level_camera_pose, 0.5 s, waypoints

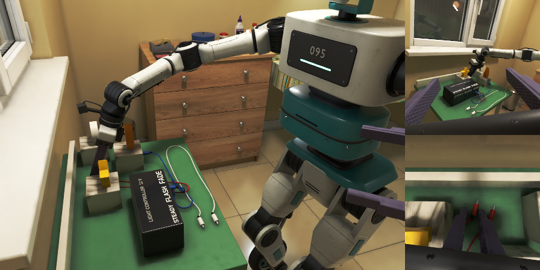R -321 574 764, -35 92 -15, -19 9 98, 21. L 267 286 413, -87 7 49, 44 -34 83, 128. Base. Camera 1366, 1 50 87, 100 -2 0
R420644441465592485481509598021 L567571353413507549544466583128 B500500500

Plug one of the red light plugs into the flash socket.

R418650442464592485481509598021
